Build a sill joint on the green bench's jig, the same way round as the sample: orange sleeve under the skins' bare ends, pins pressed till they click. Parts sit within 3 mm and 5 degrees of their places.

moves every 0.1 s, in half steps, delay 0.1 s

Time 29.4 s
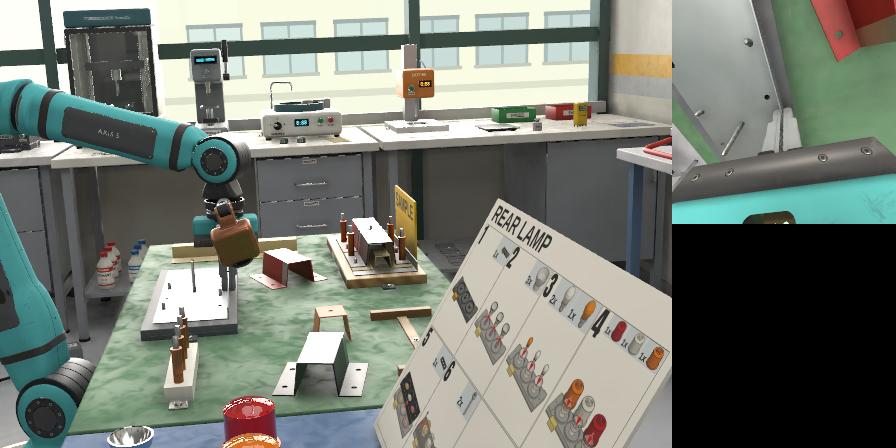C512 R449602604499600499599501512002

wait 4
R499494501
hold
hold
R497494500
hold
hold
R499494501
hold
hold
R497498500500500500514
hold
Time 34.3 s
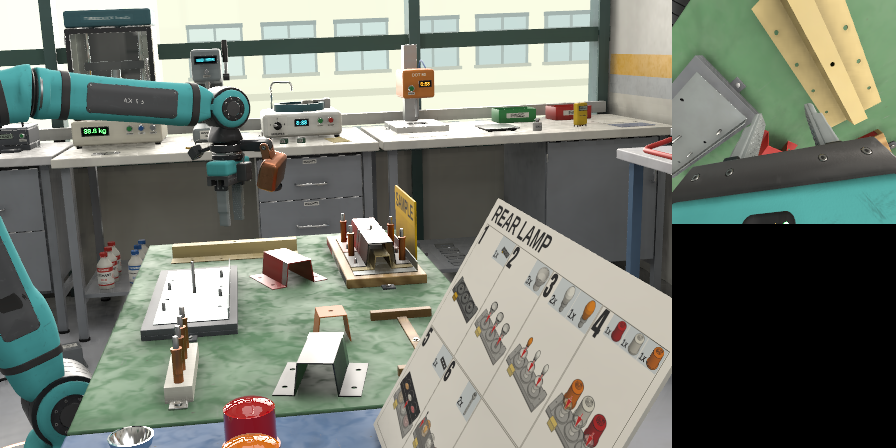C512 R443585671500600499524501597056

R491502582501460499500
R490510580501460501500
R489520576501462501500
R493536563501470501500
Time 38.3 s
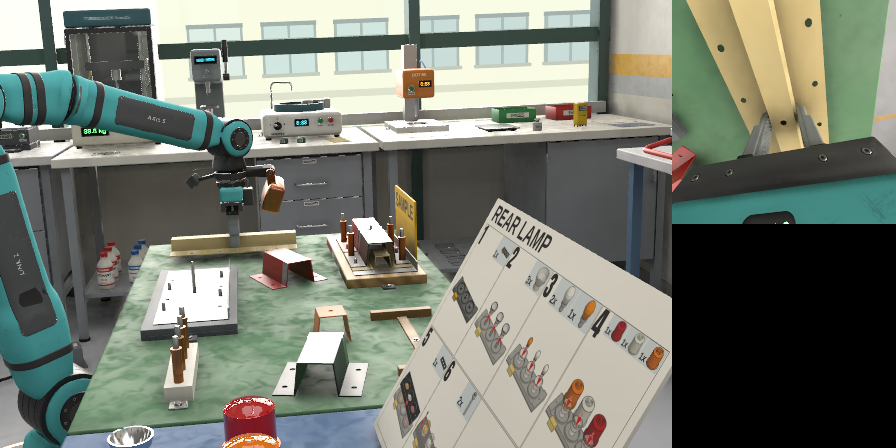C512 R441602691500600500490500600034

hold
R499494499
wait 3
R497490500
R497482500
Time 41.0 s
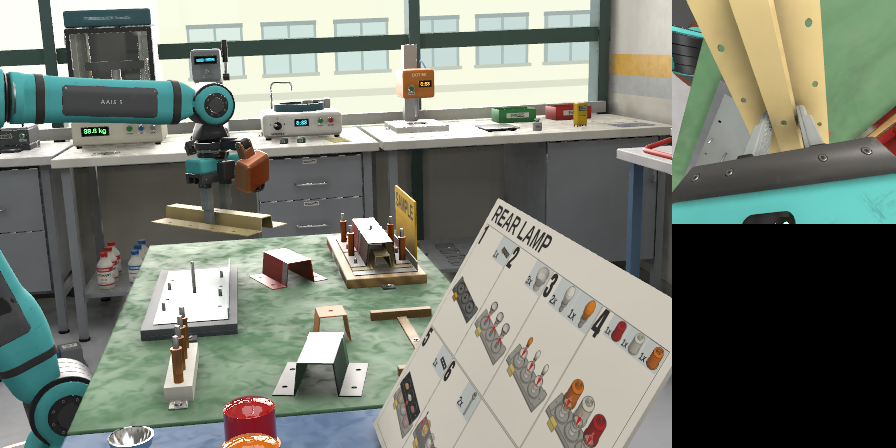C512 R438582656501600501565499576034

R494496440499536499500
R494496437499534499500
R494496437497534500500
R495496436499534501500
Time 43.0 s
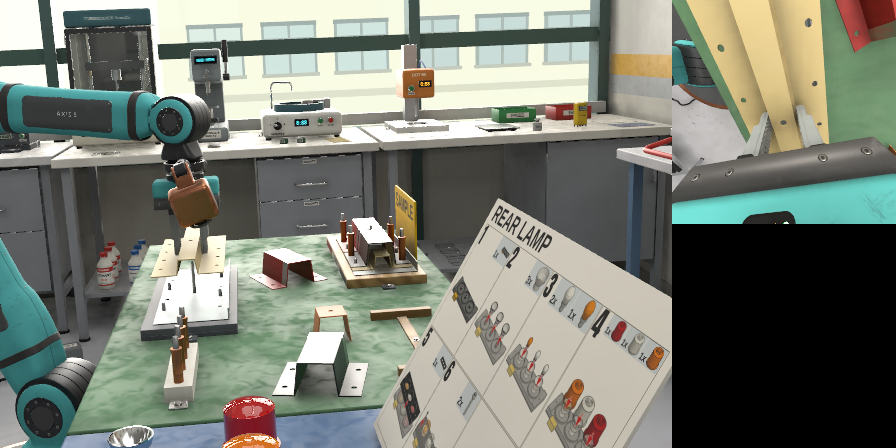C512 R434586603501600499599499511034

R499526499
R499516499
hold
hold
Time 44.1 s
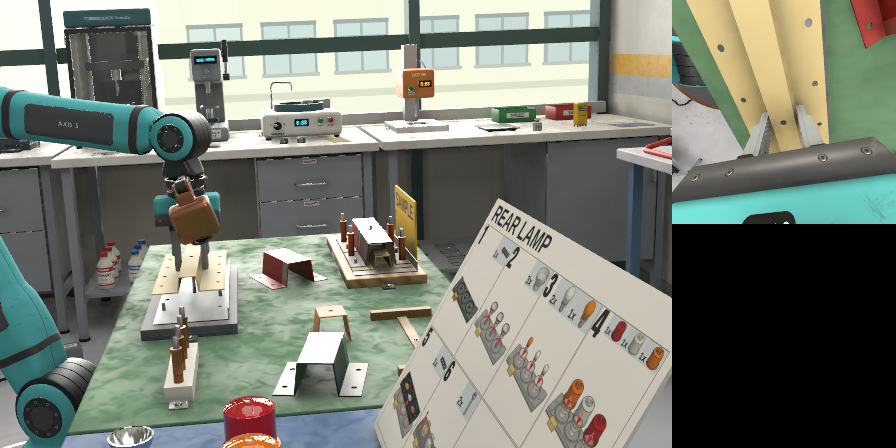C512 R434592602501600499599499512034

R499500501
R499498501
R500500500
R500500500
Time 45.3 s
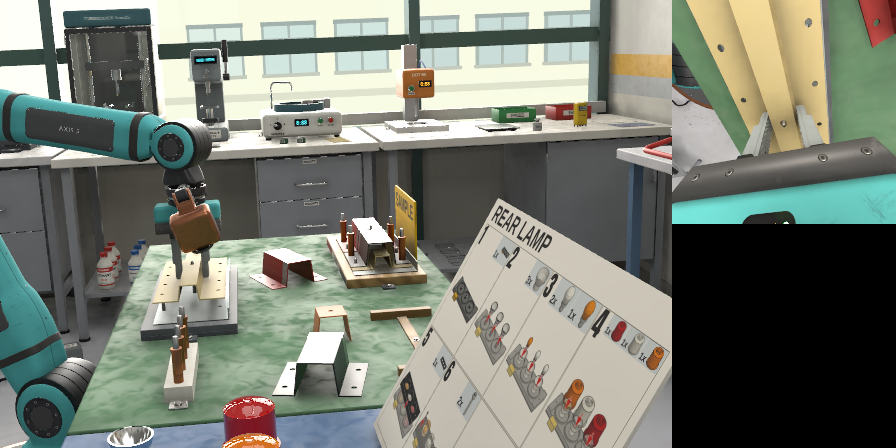C512 R434595602501600499599499512034

R499504501
R499502501
R499502501
R499502501
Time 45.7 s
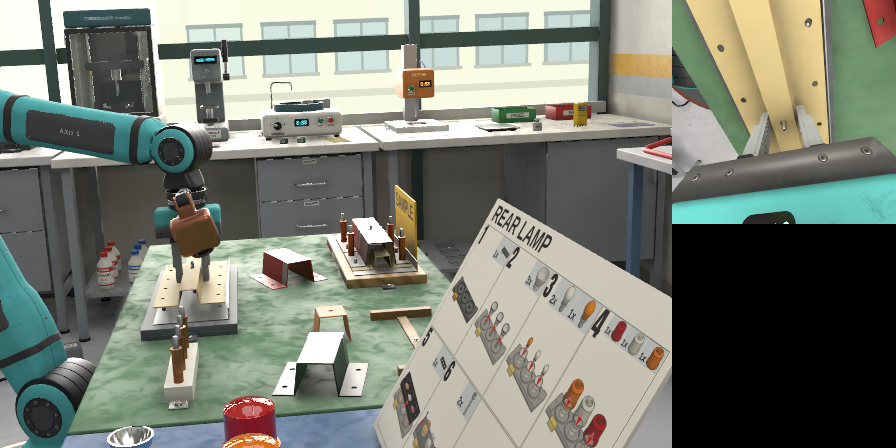C512 R434597602501600499599499512034

R499502501
R499500501
R499498501
R499498501
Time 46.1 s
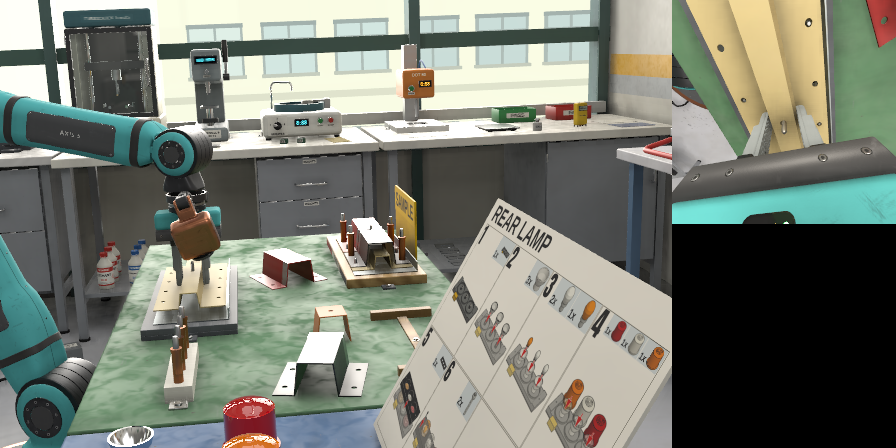C512 R434598602501600499599499512034

R499500501
R497502500
R499502499
R499504499
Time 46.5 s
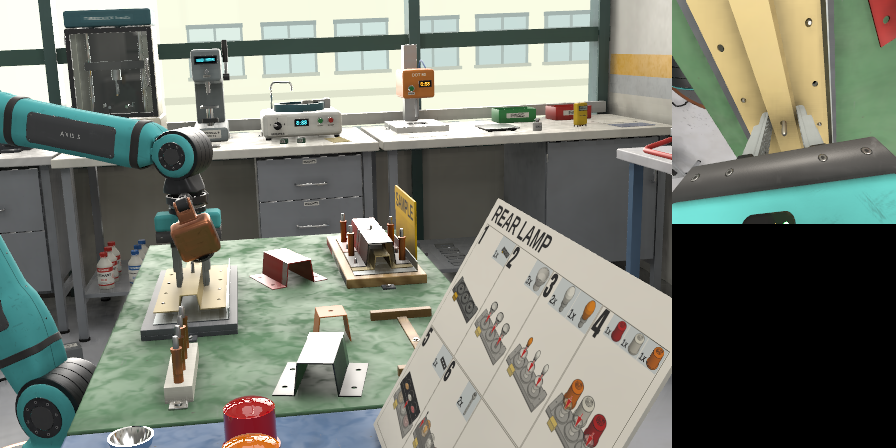C512 R434599602501600499599499512034

R499504499
R499502499
R499500499
R500500500
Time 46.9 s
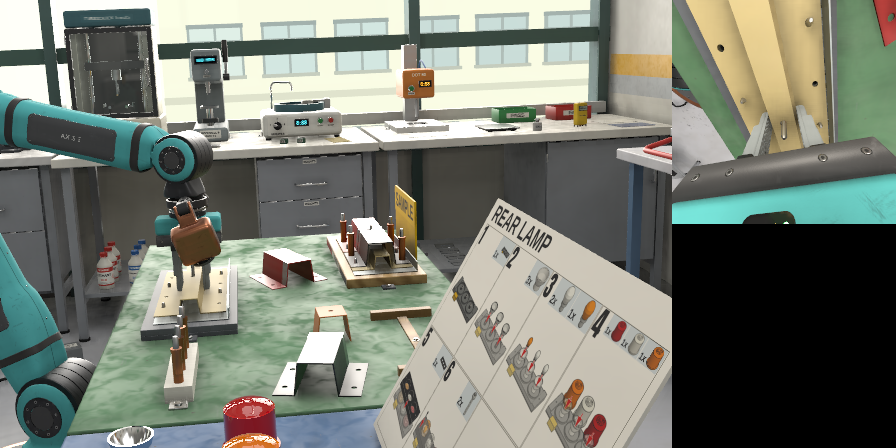C512 R434600602501600499599499512034

R499500501
R499500501
hold
R499498501
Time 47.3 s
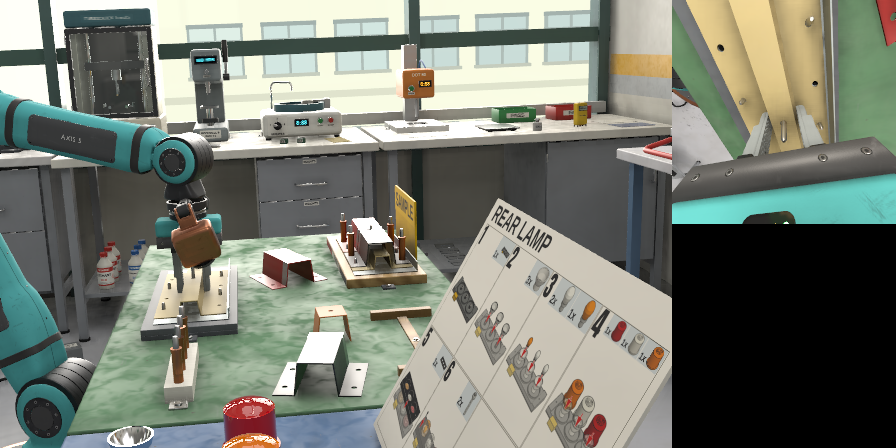C512 R434601602501600499599499512034

hold
hold
R500494500
hold
hold
hold
R497498500500500500516
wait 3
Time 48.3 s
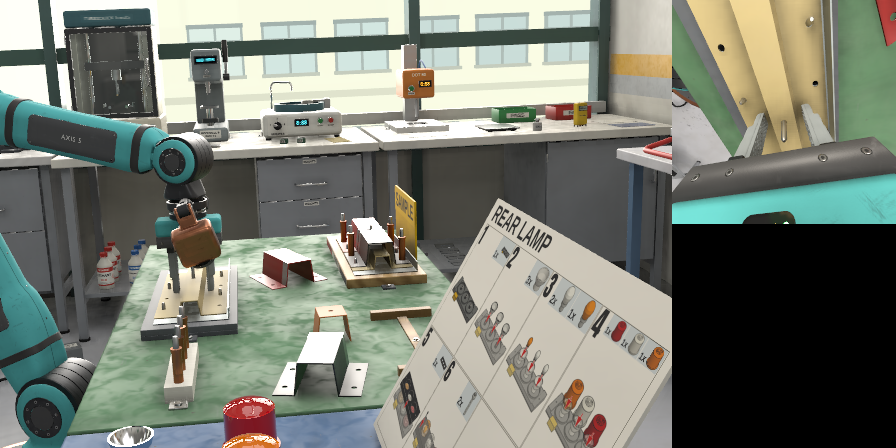C512 R434601602501600499599499512050

R500500500
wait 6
R501492501
R500484503
R499468501
R497452500
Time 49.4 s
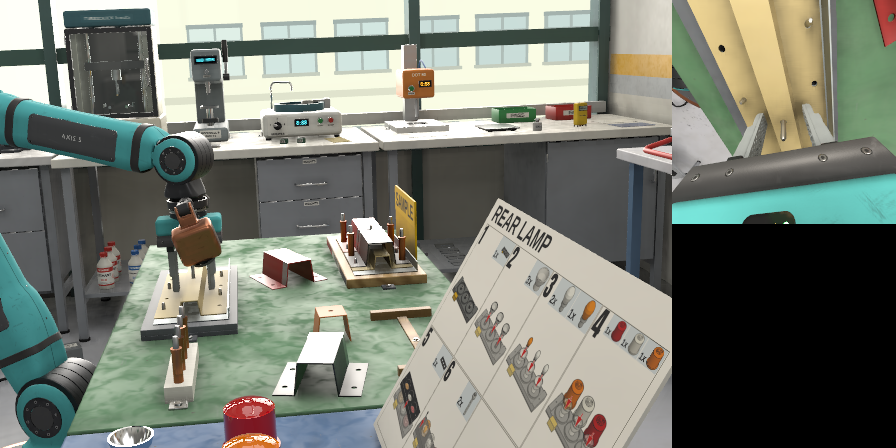C512 R434599602501600499599499512050

R499430499
R503418494500500500503
R516418482
R534432469500500500503
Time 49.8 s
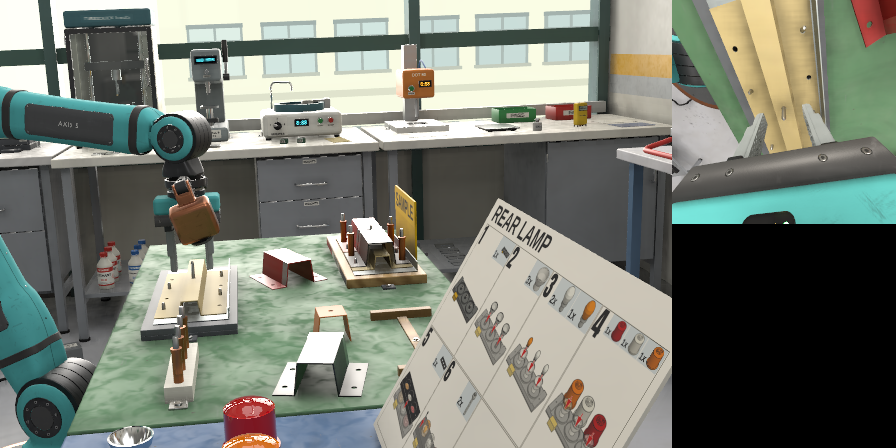C512 R434587602501600499599499512053

R556458454
R570482443501498501504
R577498437
R580502434500498500503
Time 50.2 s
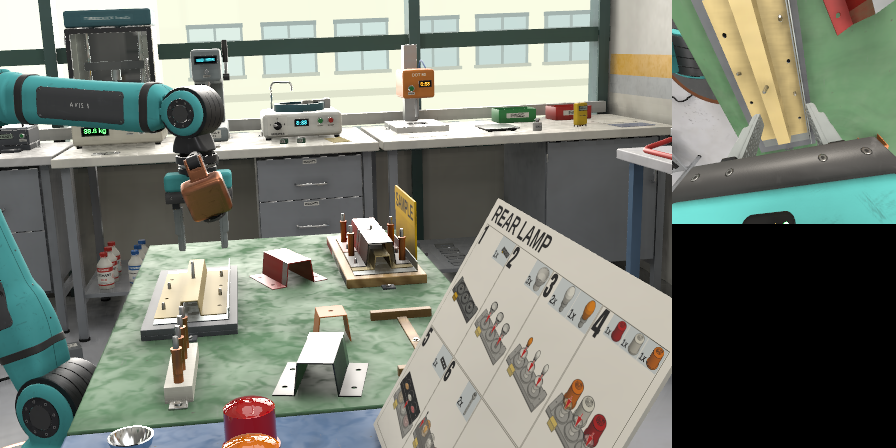C512 R444580593501600500599499512060

R579504435
R577506437500498500504
R576504438
R576502438
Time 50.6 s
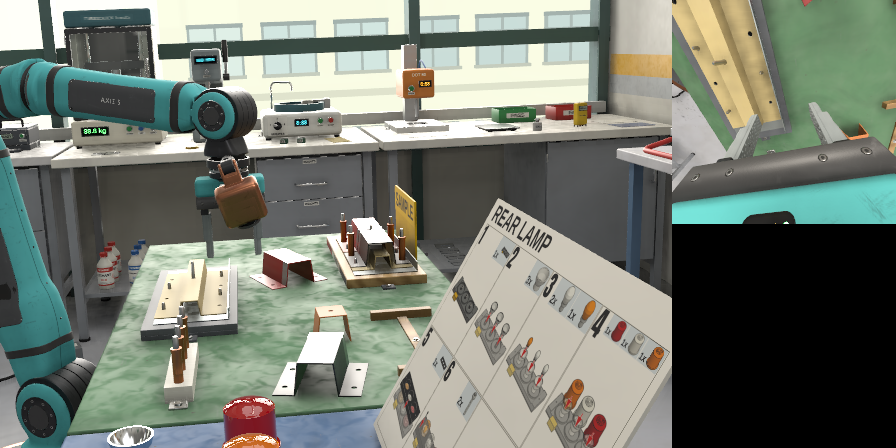C512 R459582582500600500599500513067

R575504436
R573506435500498497500
R575506434
R573506435500498500506
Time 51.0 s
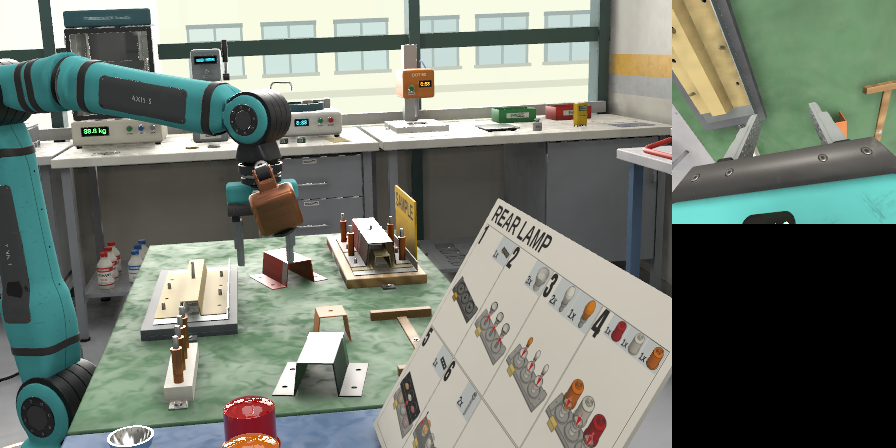C512 R472583570500600501599499514067

R576506435
R577510437500498500497
R575518439
R569530447
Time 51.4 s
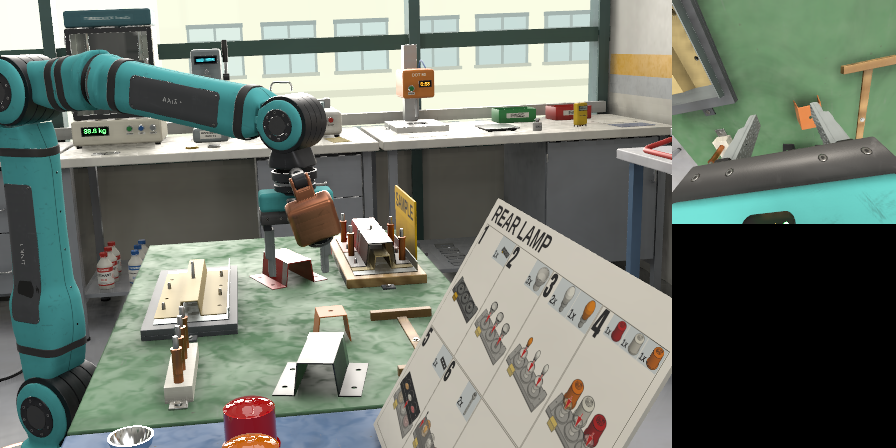C512 R487584559500600501599500515070

R550552462
R529572478
R512576492
R501564499
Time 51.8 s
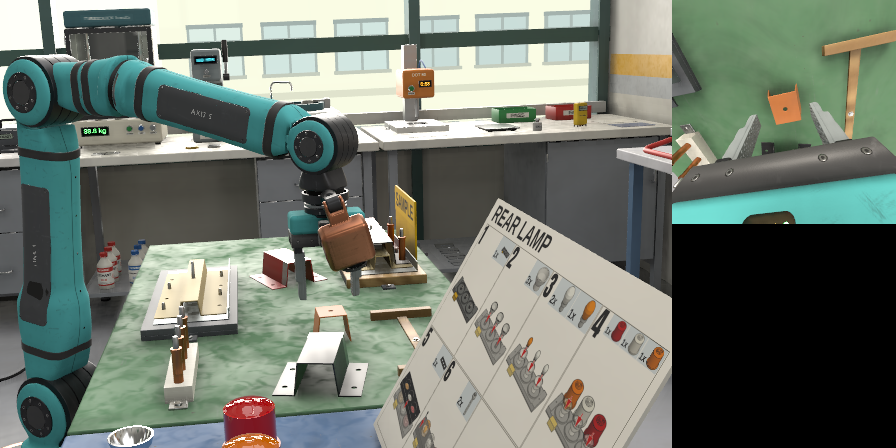C512 R495595552500600501599500515070

R499546501
R499528501
R499514501
hold
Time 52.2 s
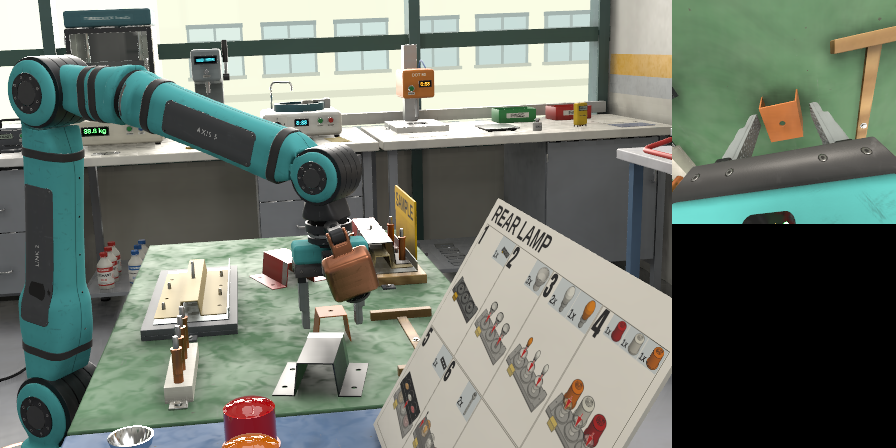C512 R495603552500600501599500515070

hold
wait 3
R498496504
hold
hold
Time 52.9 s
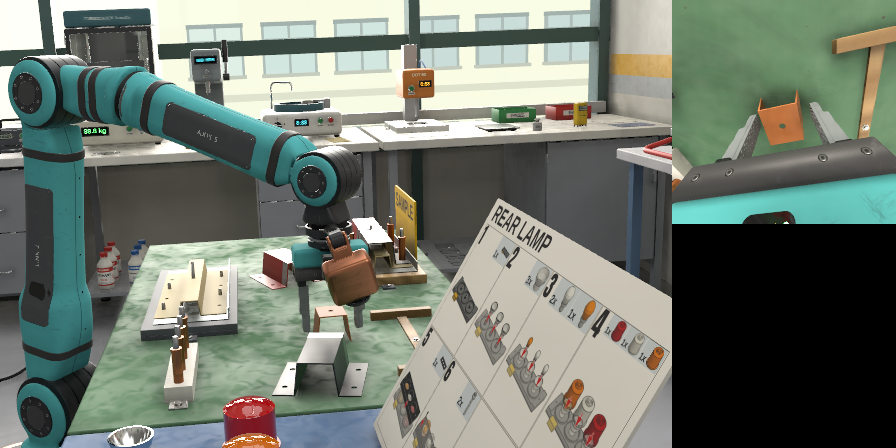C512 R495603552500600501599500515070

R499496501
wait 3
R496498501500500500460
R494498503500500500460
R494496503500500500460
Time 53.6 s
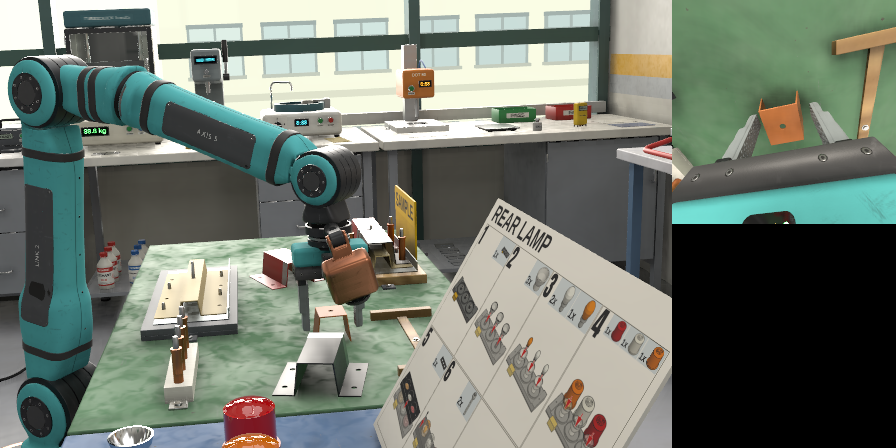C512 R495603553500600501599500515070

hold
hold
hold
R499498501500500500460
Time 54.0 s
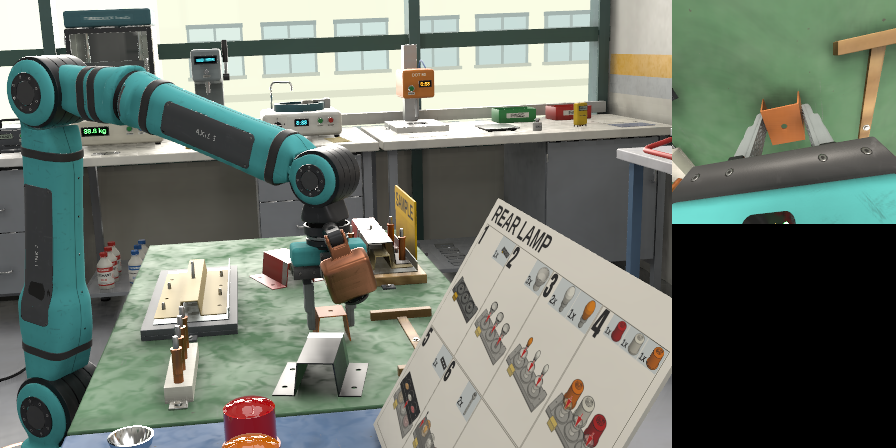C512 R495603553500600501599500515048

R499498501500500500490
R499498501499500499490
R499498501499500499490
hold
hold
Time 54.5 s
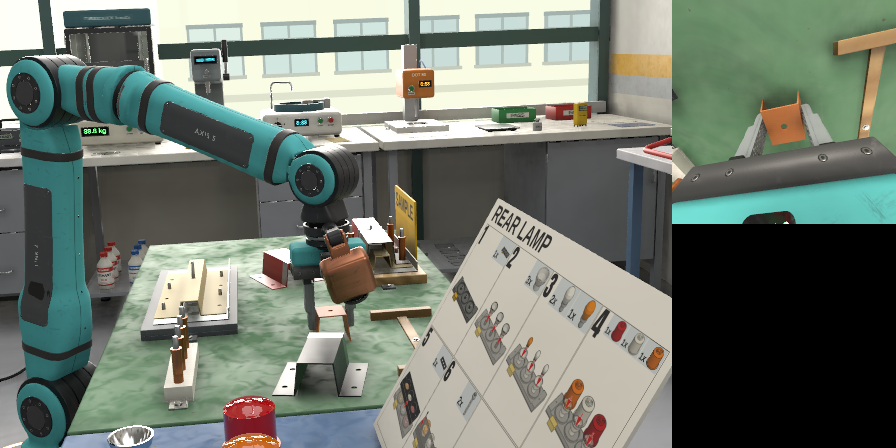C512 R495603553501600501599499515048

hold
R500494500
R500486500500500500500
R497472500
R496456501
R497438503
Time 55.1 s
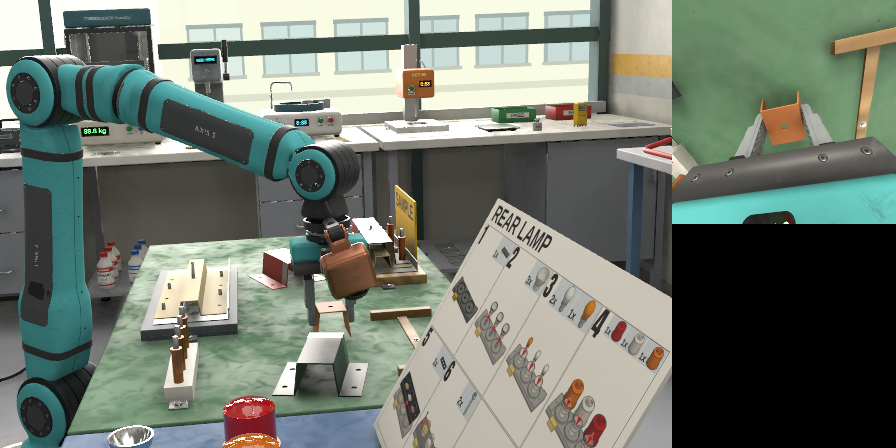C512 R495599552501600501599499515048

R497426506
R490420512
R479422519
R465432533
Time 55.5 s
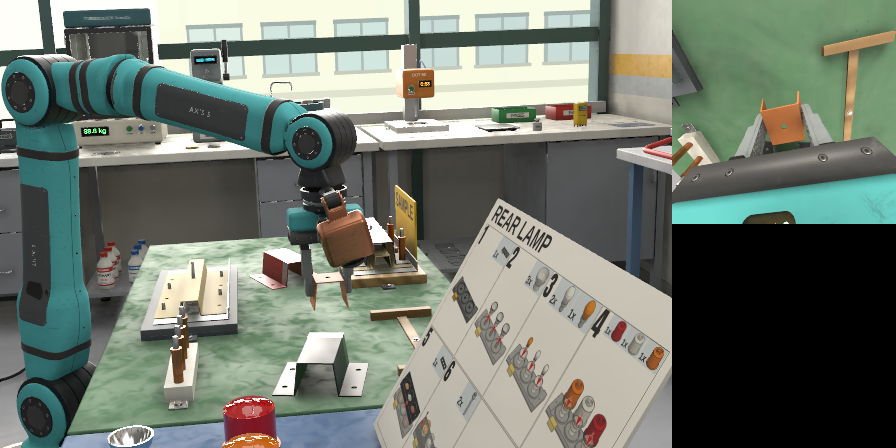C512 R493586554501600501599499515048

R453448543500502500500
R446466550
R443482553
R440490553
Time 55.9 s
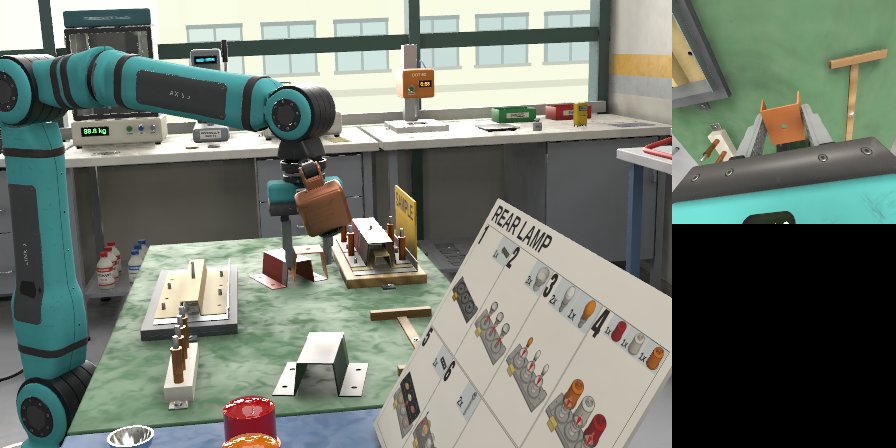C512 R485579562501600500599499514048

R436492551
R431494553500502500500
R430496554
R431498555
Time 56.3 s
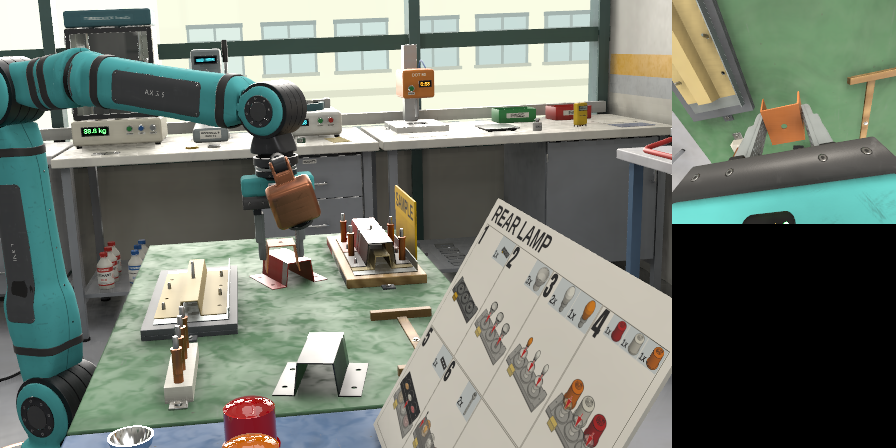C512 R473579571501600500599499514048

R434498555
R435498557501502501500
R435496557
R433496557
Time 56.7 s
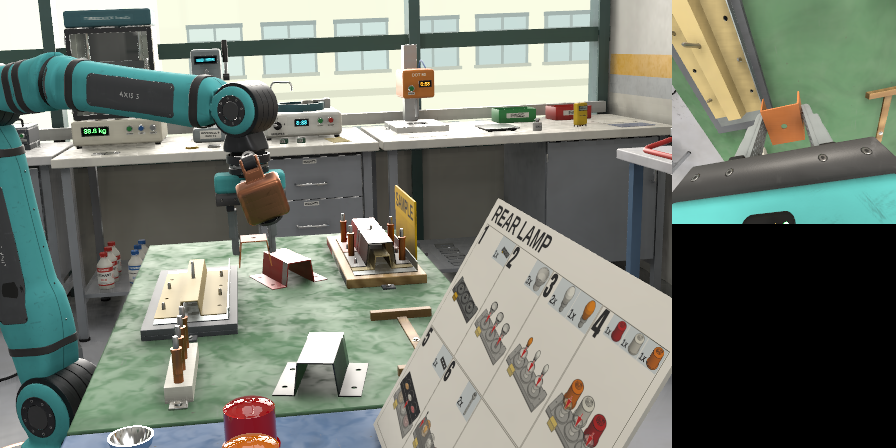C512 R460579582500600501599500513048

R433496557
R434498555500502500500
R436498554
R437498553
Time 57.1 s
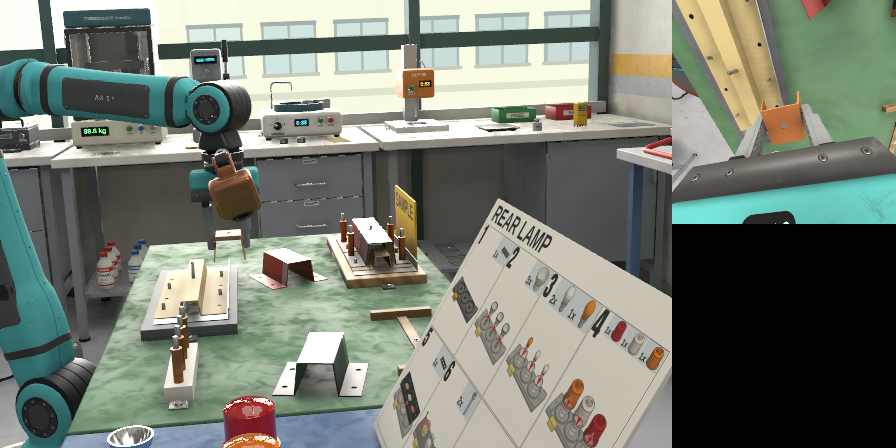C512 R450579591500600500599500512048

R436500554
R434502553
R434506550
R447524540
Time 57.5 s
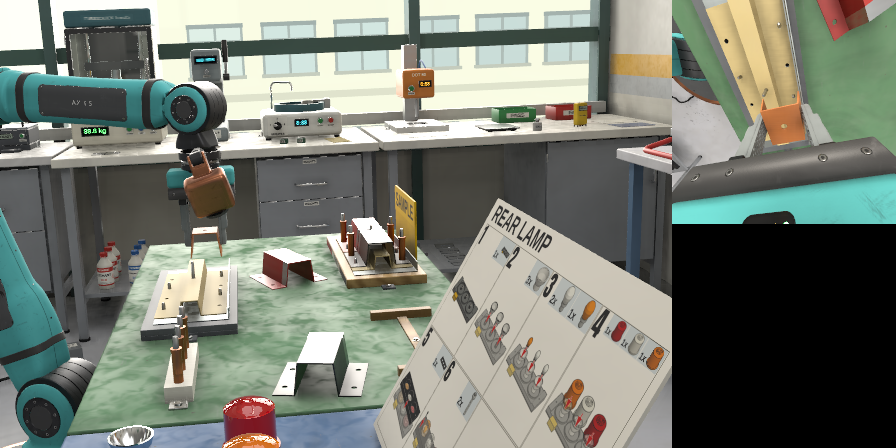C512 R439579600500600500599500512048

R464544528
R482554513
R494550503
R500538497
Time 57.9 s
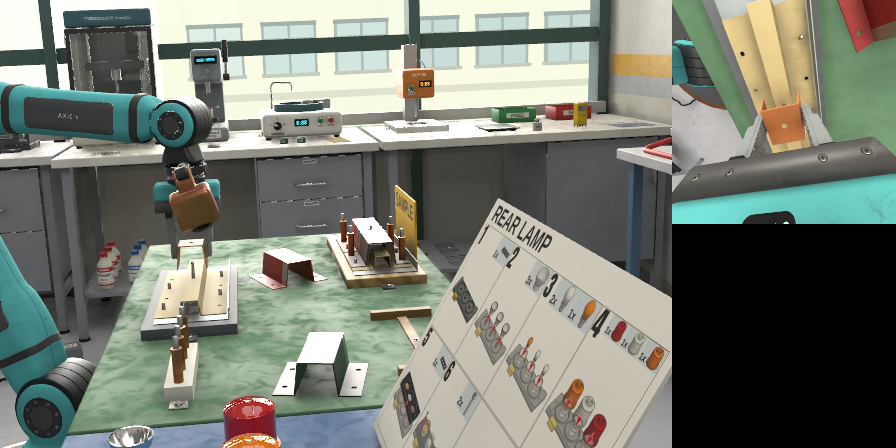C512 R434588603500600501599500512048

R500524497
R499510499
hold
hold
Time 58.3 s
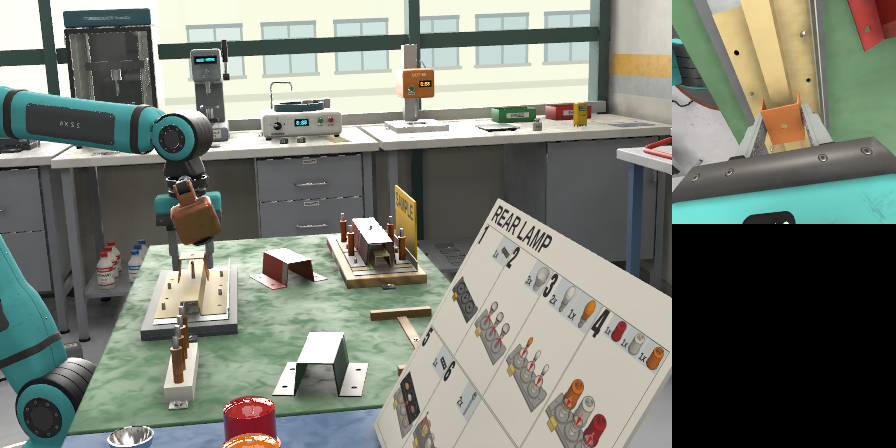C512 R434591603500600501599500512048

hold
hold
hold
R500500500
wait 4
R500500500
R499504501
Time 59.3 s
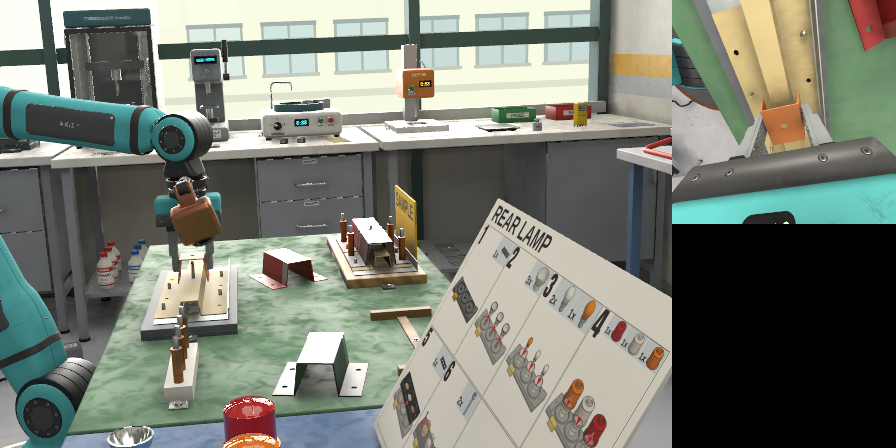C512 R434591603500600501599500512048

R499506501
R499506501
R499504499
R499504499
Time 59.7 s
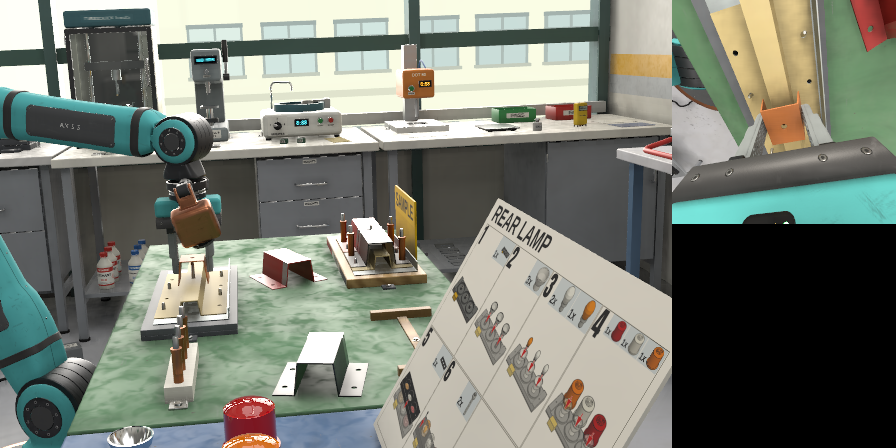C512 R434593603500600501599500512048

R497504500
R497504500
R497504500
R499504499
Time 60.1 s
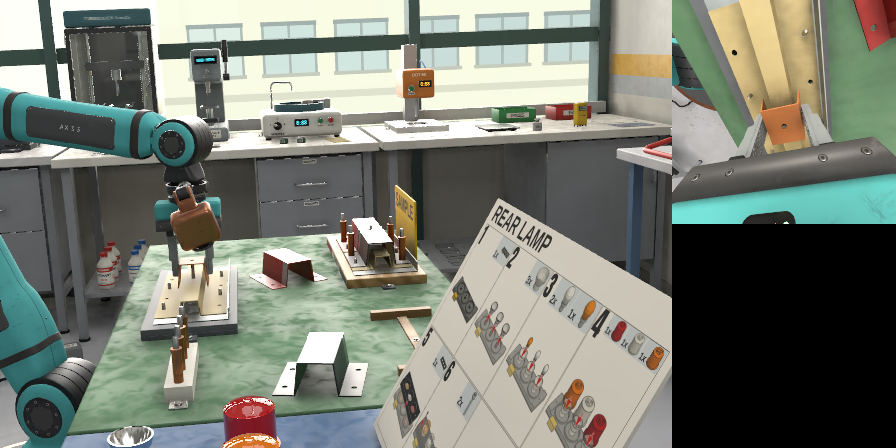C512 R434594603500600501599500512048

hold
R500502500
R499504501
R499506501
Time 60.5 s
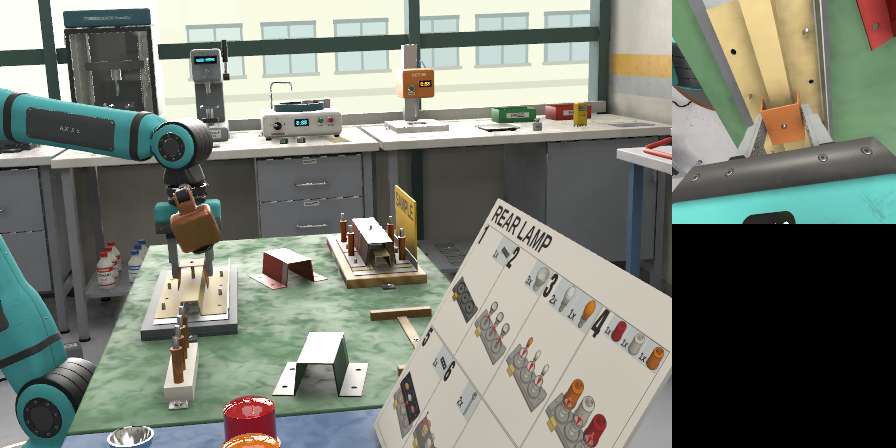C512 R434595603500600501599500512048

R500506500
R500506500
R500506500
R500506500
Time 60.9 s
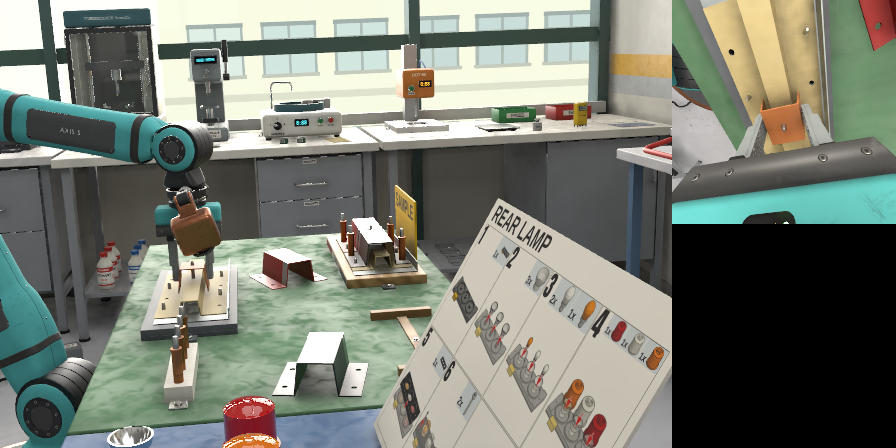C512 R434596603500600501599500512048

R499504501
R499504501
R497502500
R499502499
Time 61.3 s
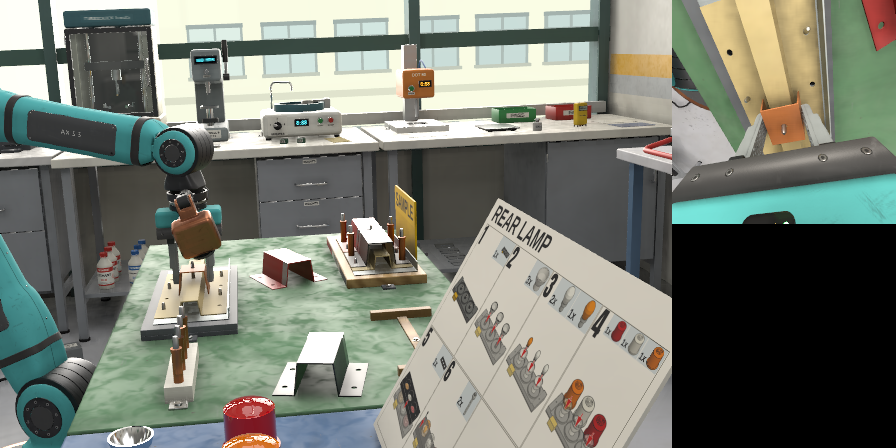C512 R434597603500600501599500512048

hold
R500498500
hold
hold
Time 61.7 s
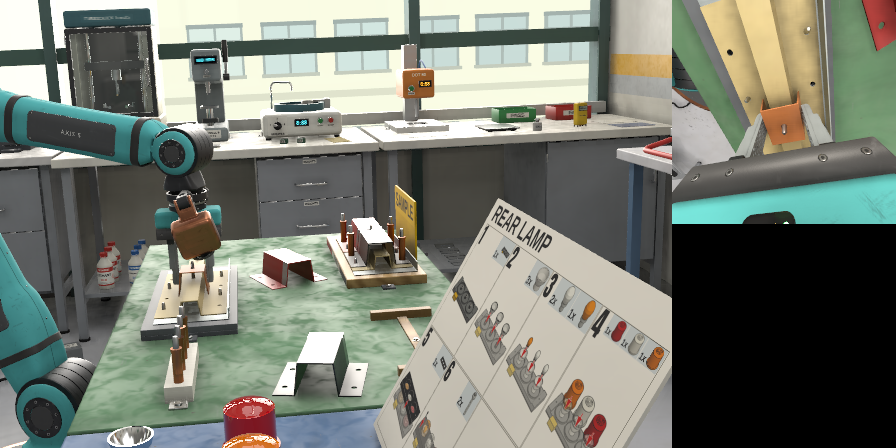C512 R434597603500600501599500512048

hold
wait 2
R499498501500500500518
hold
hold
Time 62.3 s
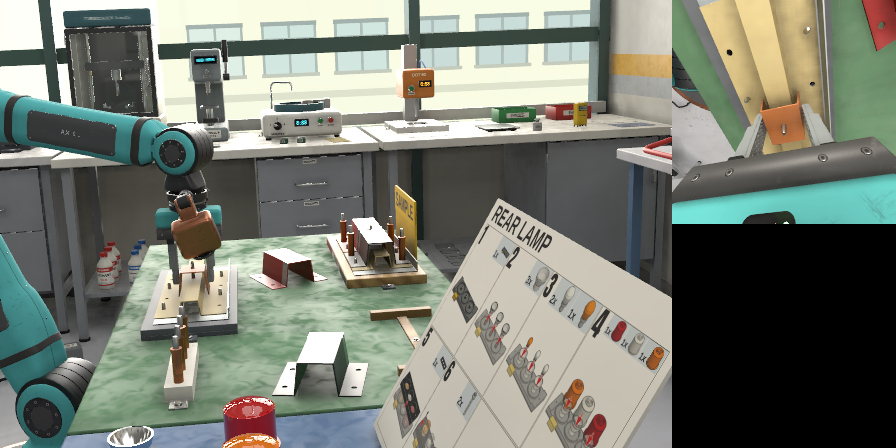C512 R434597603500600501599500512066

hold
R499500499
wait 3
R499492501
R497482500
R497466500
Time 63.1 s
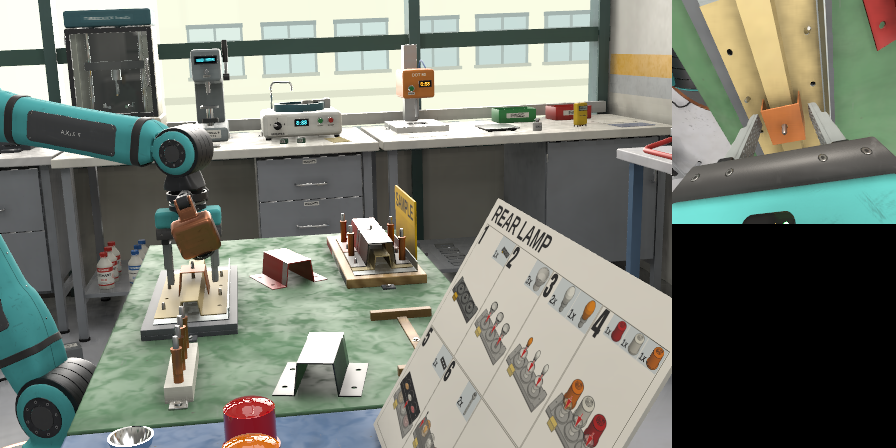C512 R434597603500600501599500512066

R497450500500500500504
R503432503
R511424509
R530440527500494500500
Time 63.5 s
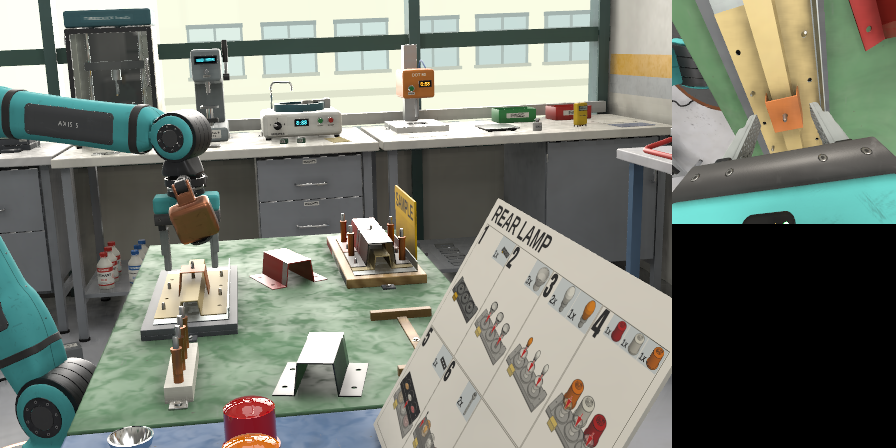C512 R434587603500600500599500512070

R551466546500486500504
R567490558500480500500
R574500560501476499503
R575504564503476500500
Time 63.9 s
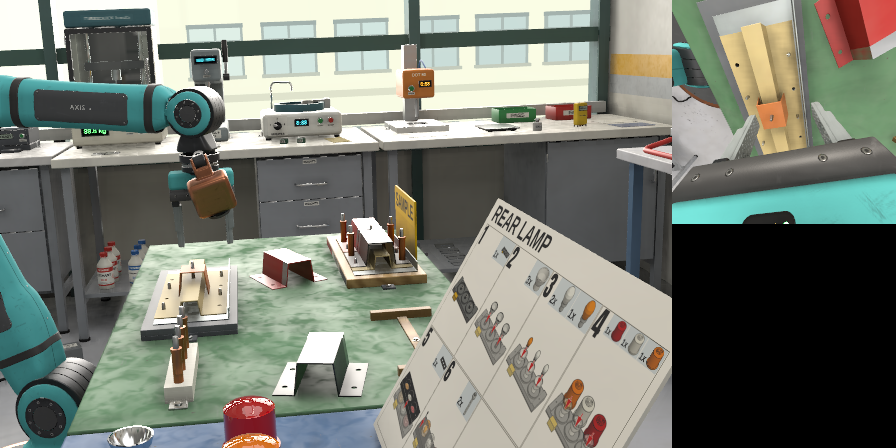C512 R443582611500600500598500520077

R574504565501476499503
R574504568500476500500
R574506568501476499500
R575506567501476499500
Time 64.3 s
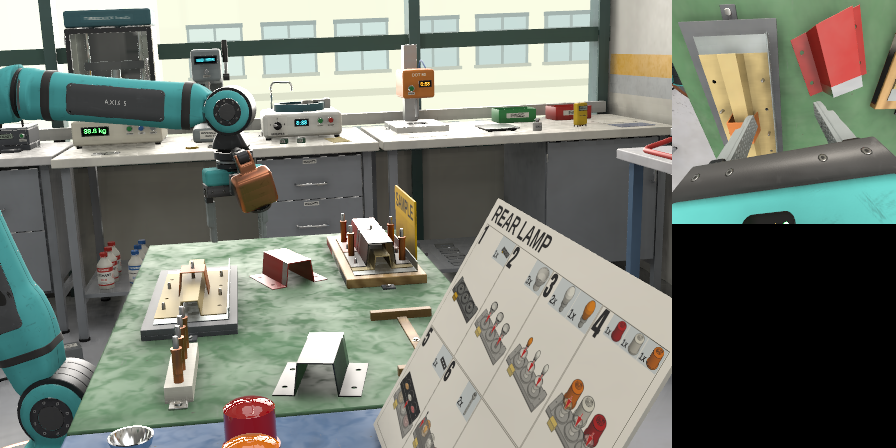C512 R456582622500600500594500535080

R572510567501478499500
R570522561501482499500
R560538553501488499500
R541558536
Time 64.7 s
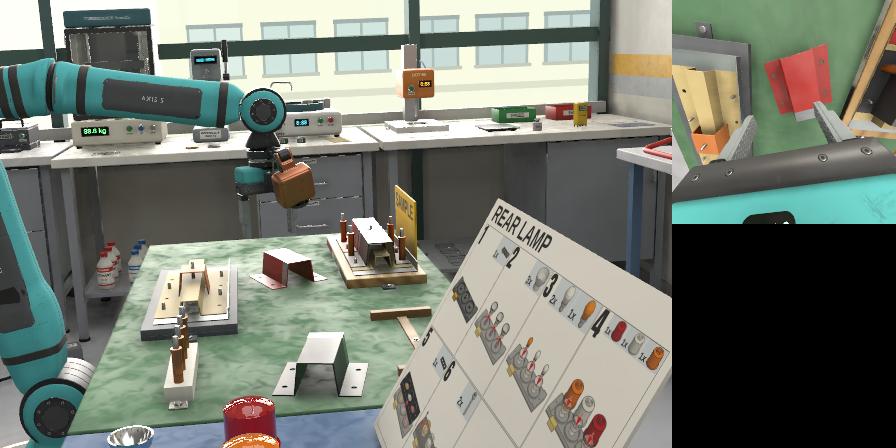C512 R469585634500600500589500546080

R523572519
R510572507
R503562503
R499544501
